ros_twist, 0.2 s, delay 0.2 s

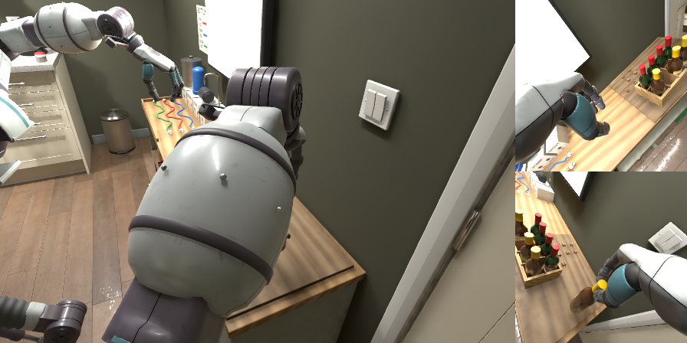R 776 -32 1060, 5 3 -100, 60 79 6, 13, tips 22 40 153, 30 78 155, 6 69 154. L 492 520 1066, 1 0 -100, -100 2 -1, 32, tips 21 -31 153, 30 -84 155, 6 -84 154. Base. Camera 637 -504 1397, 16 83 -54, 99 -17 4

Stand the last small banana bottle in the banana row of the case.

right_twist: {linear: {x: -0.136, y: 0.132, z: 0.130}, angular: {x: 0.00, y: -0.01, z: 0.11}}
right_gripper: {position: 0.000}
right_thumb: {thumb_x: 0.000, thumb_y: 0.000, thumb_z: 0.000}
right_index: {index_x: 0.000, index_y: 0.000, index_z: 0.000}
right_middle: {middle_x: 0.000, middle_y: 0.000, middle_z: 0.000}
left_twist: {linear: {x: 0.000, y: 0.000, z: 0.000}, angular: {x: 0.00, y: 0.00, z: 0.00}}
left_gripper: {position: 0.033}
left_thumb: {thumb_x: 0.000, thumb_y: 0.000, thumb_z: 0.000}
left_index: {index_x: 0.000, index_y: 0.000, index_z: 0.000}
left_middle: {middle_x: 0.000, middle_y: 0.000, middle_z: 0.000}
cmd_vel: {linear: {x: 0.000, y: 0.000}, angular: {z: 0.00}}
